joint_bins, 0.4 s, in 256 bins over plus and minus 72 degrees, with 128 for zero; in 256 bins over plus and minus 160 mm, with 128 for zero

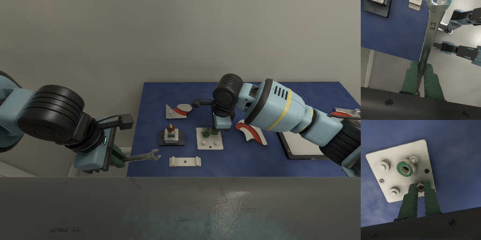R joints 70 30 -71 98 62 -95 -28, 448 -135 26, 0 0 -100, 100 0 0, 13. L joints 104 55 -99 143 83 -73 3, 278 160 143, 1 -21 -98, -100 -7 0, 12. Torso joints 496. Base. Head 0 54. Camera 115 0 551, 59 0 -81, 0 -100 0

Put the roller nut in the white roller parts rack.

128 128 128 128 128 128 129 64 128 128 128 128 128 128 128 0 128 128 128 128 128 128
